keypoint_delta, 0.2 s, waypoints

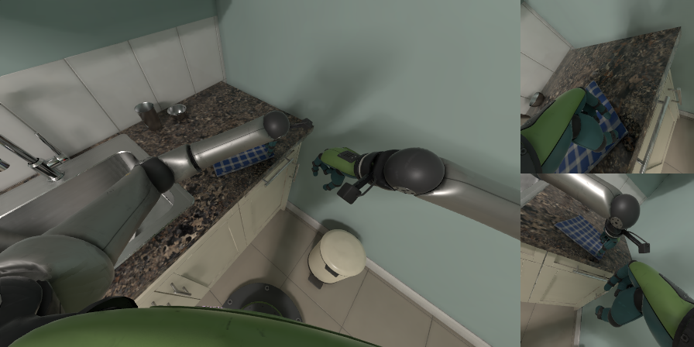R 166 408 286, -7 99 13, -46 -14 87, 18, tips 15 23 125, 15 69 126, 6 43 75, -10 40 66, -21 39 59. L 30 504 496, -1 100 1, 22 1 -98, 13, tips 15 -27 125, 15 -66 126, 7 -44 71, -10 -41 64, -21 -40 58. Camera 533, 0 80 60, 100 0 0

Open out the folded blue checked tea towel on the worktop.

R500500500t500500500i500500500m500500500r500500500l500500500 L496500500502500494499500505t500504500i500496499m500500502r500501502l500500501
